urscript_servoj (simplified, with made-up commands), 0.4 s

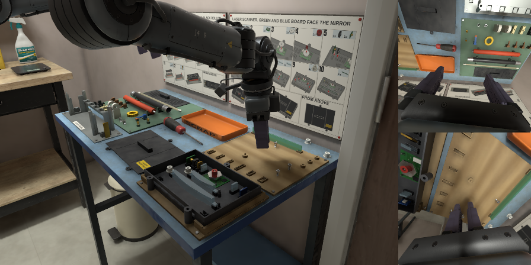R joints -11 10 -9 90 -5 -73 70, 368 -265 64, 10 -10 -99, 81 59 3, 17. L joints -22 -1 -4 125 -34 -93 31, 323 170 235, 19 -2 -98, 12 99 0, 94. Torso joints 727. Base. Camera -147 -679 385, 56 72 -41, 78 -62 -3
right: servoj([-0.1952, 0.1786, -0.1594, 1.5736, -0.0859, -1.2660, 1.2203])
right: rq_move(209)
left: servoj([-0.3830, -0.0106, -0.0778, 2.1866, -0.6000, -1.6223, 0.5396])
left: rq_move(0)
set_torso([0.727])
set_base([0.000, 0.000, 0.0000])

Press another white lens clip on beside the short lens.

right: servoj([0.0327, 0.2307, -0.1347, 1.3327, -0.2365, -1.1763, 1.0312])
left: servoj([-0.3826, -0.0118, -0.0768, 2.1858, -0.6000, -1.6228, 0.5381])
